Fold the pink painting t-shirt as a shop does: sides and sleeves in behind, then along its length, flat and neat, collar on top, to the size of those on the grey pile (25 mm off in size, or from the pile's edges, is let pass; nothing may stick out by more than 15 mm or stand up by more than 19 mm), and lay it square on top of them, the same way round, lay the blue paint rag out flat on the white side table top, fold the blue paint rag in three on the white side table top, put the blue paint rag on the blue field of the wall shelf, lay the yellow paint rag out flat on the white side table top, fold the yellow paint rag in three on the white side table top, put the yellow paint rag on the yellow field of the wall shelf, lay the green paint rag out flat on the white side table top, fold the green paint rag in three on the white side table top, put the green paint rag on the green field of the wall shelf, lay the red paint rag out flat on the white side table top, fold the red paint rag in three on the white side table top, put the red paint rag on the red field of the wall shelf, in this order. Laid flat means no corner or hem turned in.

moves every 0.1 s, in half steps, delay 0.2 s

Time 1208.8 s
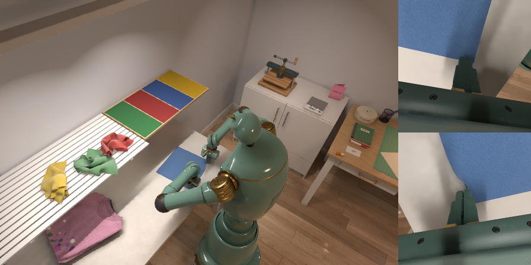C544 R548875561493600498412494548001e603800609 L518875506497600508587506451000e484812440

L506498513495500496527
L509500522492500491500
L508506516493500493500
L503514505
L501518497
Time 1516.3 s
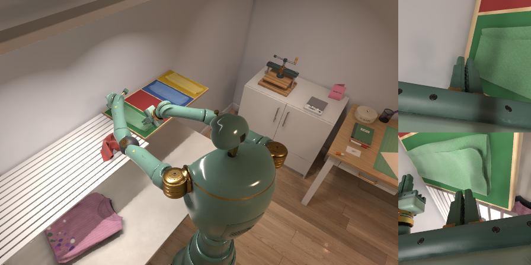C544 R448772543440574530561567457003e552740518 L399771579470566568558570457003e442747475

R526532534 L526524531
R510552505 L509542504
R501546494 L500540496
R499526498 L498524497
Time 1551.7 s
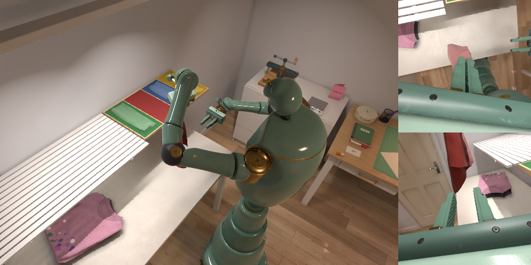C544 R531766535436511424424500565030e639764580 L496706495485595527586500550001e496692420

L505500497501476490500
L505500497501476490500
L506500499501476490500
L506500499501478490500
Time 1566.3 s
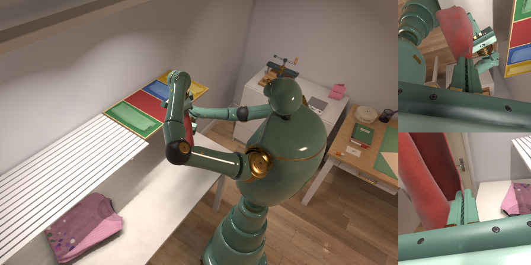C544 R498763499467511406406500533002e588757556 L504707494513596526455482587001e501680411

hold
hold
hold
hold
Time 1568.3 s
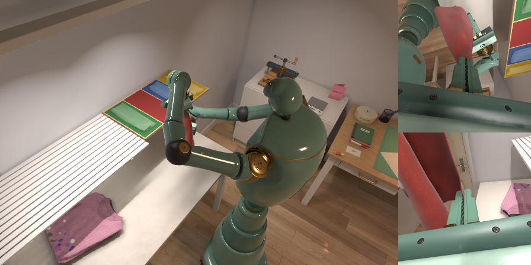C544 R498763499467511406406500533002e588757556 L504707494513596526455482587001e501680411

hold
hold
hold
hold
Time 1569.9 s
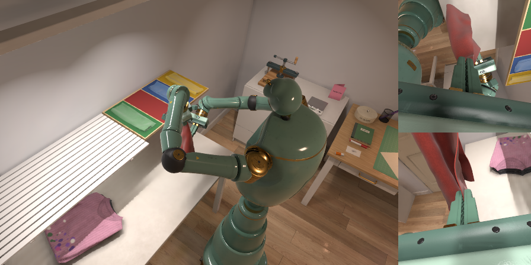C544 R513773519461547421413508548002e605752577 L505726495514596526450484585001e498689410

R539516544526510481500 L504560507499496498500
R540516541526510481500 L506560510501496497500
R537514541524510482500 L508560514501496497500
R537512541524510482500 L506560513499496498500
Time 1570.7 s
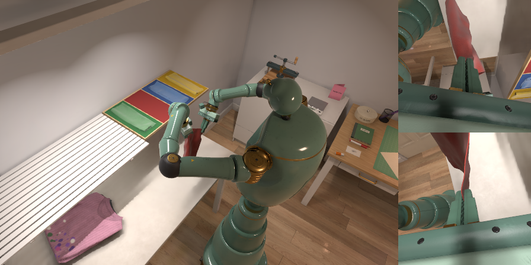C544 R531780539469584455425508565002e615736591 L507754500516595525445487583001e495703414

R531506535523510483500 L508560516499496498500
R529506531523510483500 L507560519
R529506531523510483500 L507562519502496499500
R529504527523508483500 L510562520
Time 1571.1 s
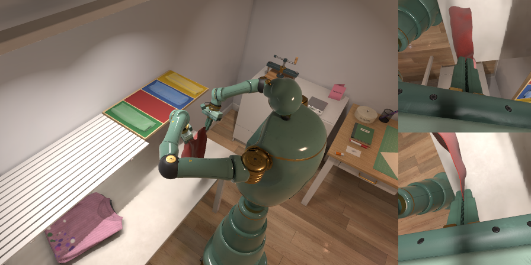C544 R538782547477593473431504572002e615729593 L508767504517595525443489581001e494710418

R528504525521508485500 L513558518499496498500
R522504520518506487500 L511546514
R513502513511504491500 L507530512
R506500506507504496500 L503514505
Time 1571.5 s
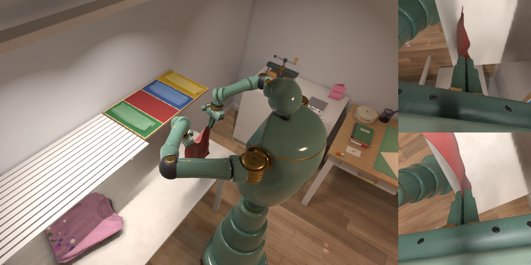C544 R543783552486598487435501576002e614725594 L510779508518595525441490580001e494716422

hold
R502498499500500500500
hold
hold
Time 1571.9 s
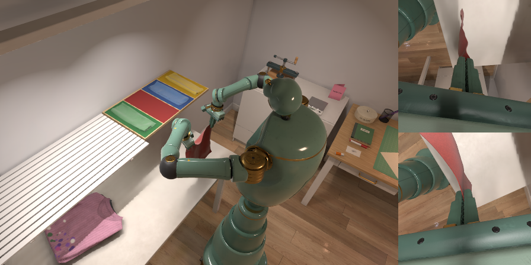C544 R544783553489599492437499578002e613723594 L511782509517595525441490580001e494718424

R500500500
R500500500
hold
hold
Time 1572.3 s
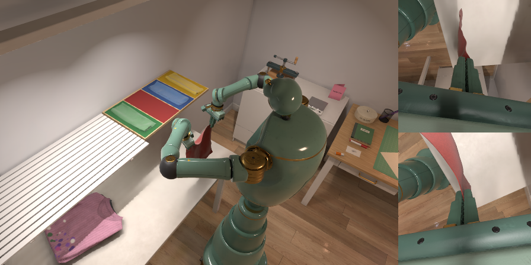C544 R544783553489599491437500577002e613723594 L511782509517595525441490580001e494718424

hold
hold
hold
hold
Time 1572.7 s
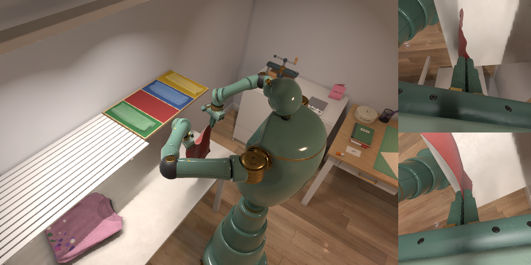C544 R544783553489599491437500577002e613723594 L511782509517595525441490580001e494718424

hold
hold
hold
hold
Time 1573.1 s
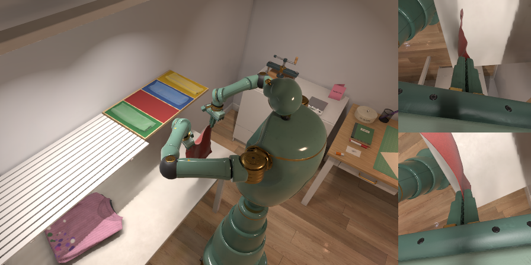C544 R544783553489599491437500577002e613724594 L511782509517595525441490580001e494718424

hold
hold
hold
hold
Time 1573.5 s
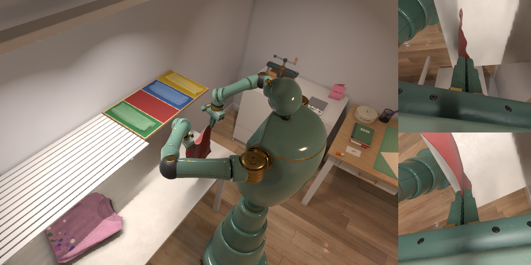C544 R544783553489599491437500577002e613723594 L511782509517595525441490580001e494718424

hold
hold
hold
hold
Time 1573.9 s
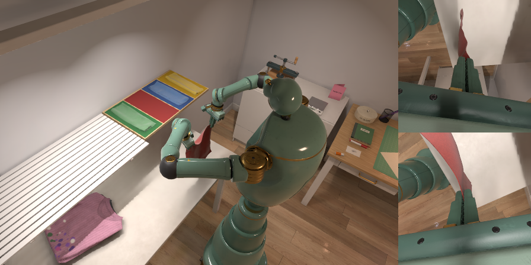C544 R544783553489599491437500577002e613723594 L511782509517595525441490580001e494718424

hold
B497500500
B487499500
B473499499
B459499498
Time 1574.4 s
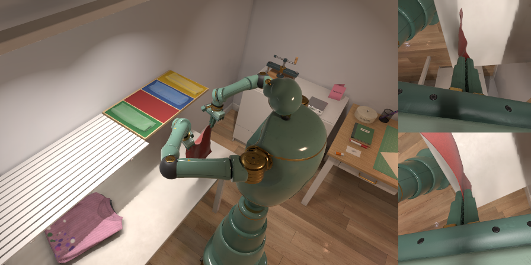C544 R544783553489599491437500577002e613723593 L511782509518595525441490580001e494718423

B450498498
B445498498
B445498498
B449498498
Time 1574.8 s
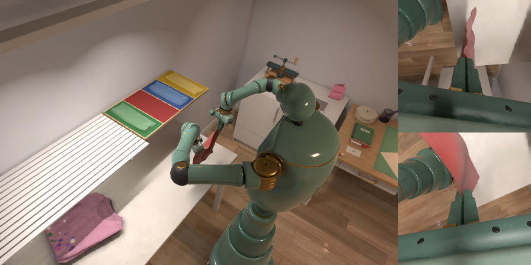C544 R559783544489599491437500578002e628723585 L525782500518595525441490580001e508718415

B458498498
B470499499
B486500500
hold
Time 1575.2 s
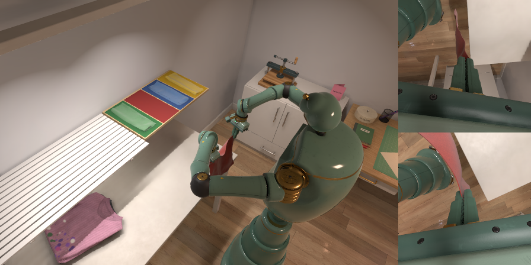C544 R578783533488599491437499578002e646724573 L544782488518595525442490581001e526718404

hold
hold
hold
hold
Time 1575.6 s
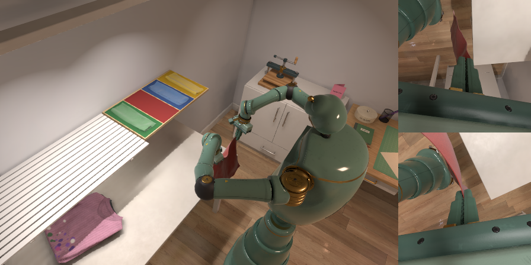C544 R580783531489599491437500578002e649724571 L546782487518595525442490581001e529718402

hold
hold
hold
hold
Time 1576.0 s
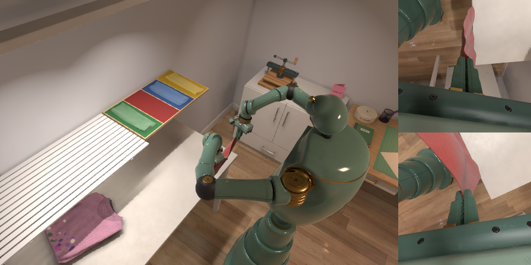C544 R581783531488599491437499578002e649723571 L547782486518595525442490581001e529718402

hold
hold
hold
hold
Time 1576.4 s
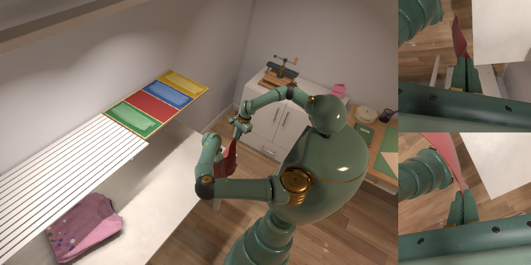C544 R580783531488599491437500578002e649723571 L547782487518595525442490581001e529718402

R500502500 L500502500
R502508499e500508500 L502508499e500510500
R502518499e498518501 L502518499e498520501
R502528499e499526503 L502528499e497528499
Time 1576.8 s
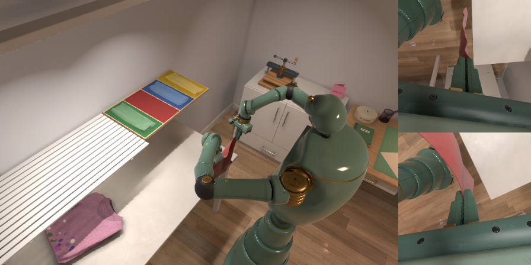C544 R580783531489599491437500578002e649724571 L546782487518595525442490581001e529719402

R500536500e499534503 L500536500e497536499
R500542500e498540501 L500542500e498542501
R500548500e498542501 L500548500e498544501
R500542500e498540501 L500544500e497540502
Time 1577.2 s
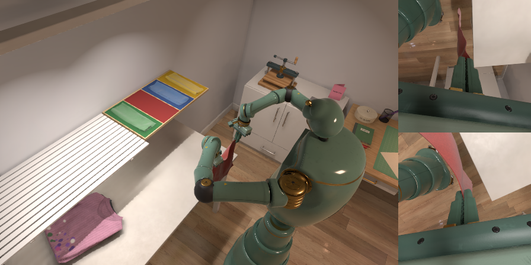C544 R580791531489599491437500578002e649732571 L546790487518595525442490581001e528727402

R500538500e498538504 L500538500e496536500
R500542500e498540504 L502540499e496540500
R502542499e498542504 L502542499e496544500
R502540499e498542504 L500542500e496544500
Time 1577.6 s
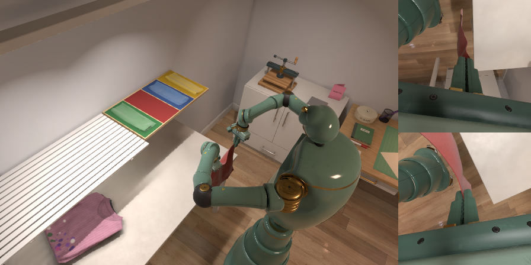C544 R580799531489599491437500578002e649738572 L546798487518595525442490581001e528733402

R500542500e498542504 L500542500e496542500
R500540500e498540504 L502538499e496540500
R500536500e498538504 L502536499e496538500
R502536499e498538504 L500536500e494538501
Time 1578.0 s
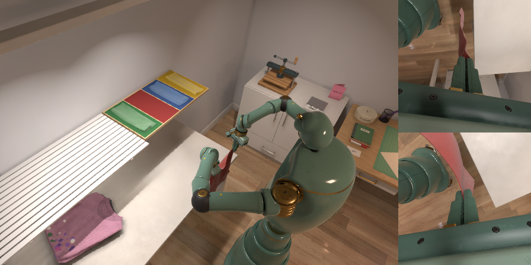C544 R580809531489599491437500578002e648748572 L546808487518595525442490581001e527743403

R502540499e496538505 L500540500e494540501
R500544500e496542505 L502542499e494544501
R500540500e496542505 L502540499499500498500e494542501
R502538499e497540507 L500540500e494540501
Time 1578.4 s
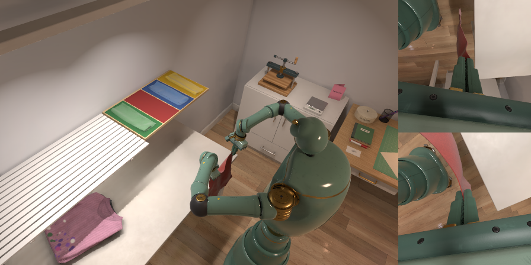C544 R580818531489599491437500578002e647756573 L546817487518595525442490581001e526752403

R502538499e496540505 L499540498e494542501
R500536500499500498500e494538506 L500538500e493540500
R500536500e494538506 L500536500e493538500
R502538499e495538508 L502536499e493538500
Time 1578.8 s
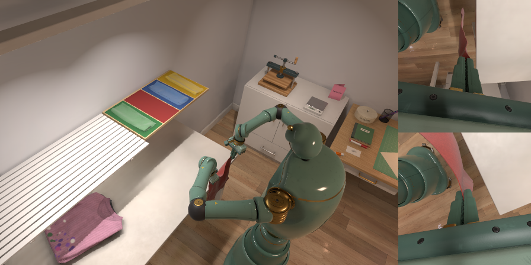C544 R580827531489599491437500578002e647765575 L546826487518595524442491581001e524761403

R500536500e495538508 L502536499e491538501
R500540500e495542508 L502542499e491544501
R500542500e495542508 L500542500e491544501
R502540499e495540508 L500538500e491540501
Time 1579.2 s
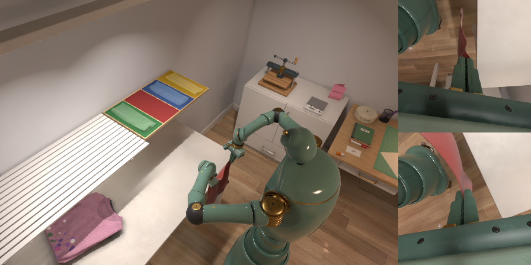C544 R580836531489599491437500578002e645776576 L546835487518595524442491581001e522772403

R502532499e496536509 L502532499e491536501
R500524500501500502500e495528510 L502524499e491532501
R502514499 L502516499
Re498506504 L500506500501500502500e497508499
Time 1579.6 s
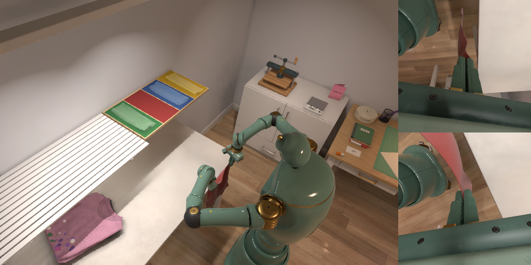C544 R580844531489599491437500578002e644783578 L546843487518595524442490581001e521779404

L502498499
hold
hold
hold
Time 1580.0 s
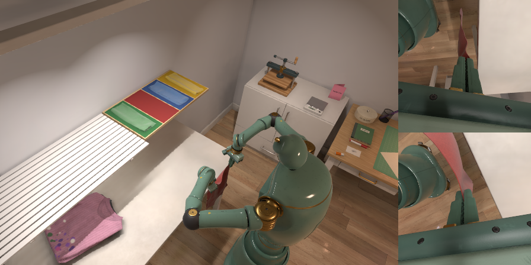C544 R580845531489599491437500578002e644785579 L547844487518595525442490581001e520781403

hold
hold
hold
hold
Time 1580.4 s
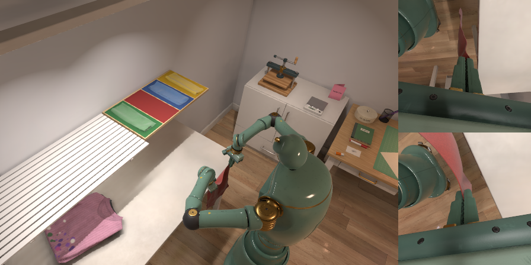C544 R580845531489599491437500578002e644785579 L547844487518595525442490581001e520781403

hold
hold
hold
R495508503 L496508500
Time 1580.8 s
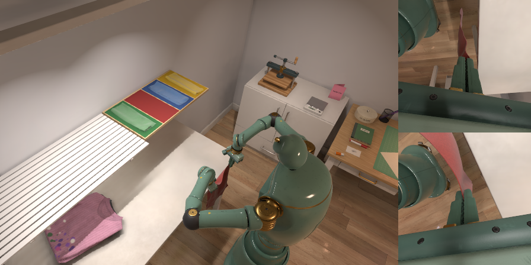C544 R580845531489599491437500578002e644785579 L547844487518595525442490581001e520781403

R490518506 L490518504
R483530511 L484532508
R476538515500500500500 L476540510500498500500
R474544519 L475544509
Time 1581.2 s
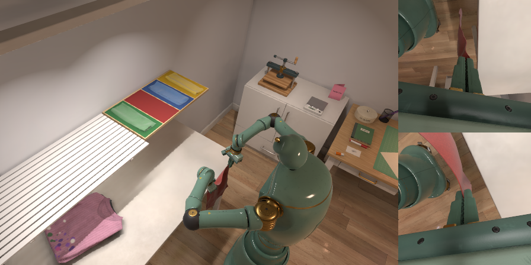C544 R579848532489599491437500578002e643787578 L545847487518595525442490581001e520784404

R474544519 L473544510500498500500
R471542518 L472540512
R469536519500500500500 L469536515500498500500
R467528523502502499500 L465530519
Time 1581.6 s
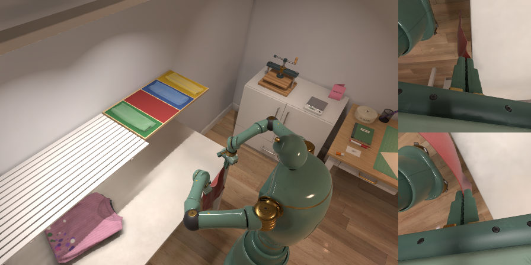C544 R573858536489599491437500578002e640793576 L539857490518595524441491580001e521789407

R464524525503504498500 L461524524498500501500
R463520528503506498500 L460520527498500504500
R463518528503508498500 L461520529498498504500
R461518529503508498500 L461518529498498504500
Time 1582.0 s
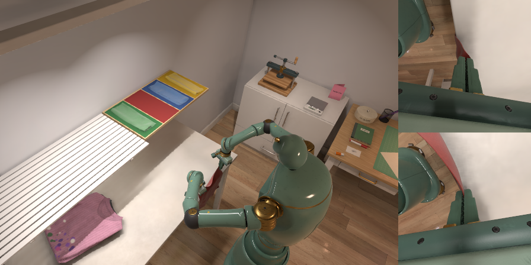C544 R566864540491599492438501578002e636795573 L532863494518595524441491580001e521792411

R460518527503506498500 L460516527498500504500
R469514522502504499500 L469512522
R479510515503504501500 L481508514498500501500
R490504506 L490504506
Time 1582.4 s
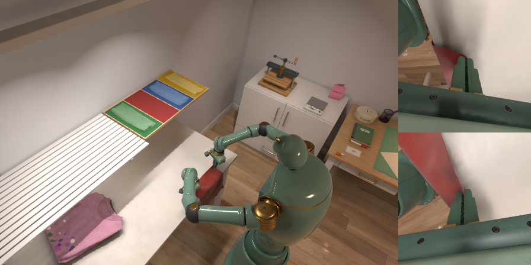C544 R557868547493600494442501581002e629797569 L523867500516596522441492580001e523794419

hold
hold
hold
hold
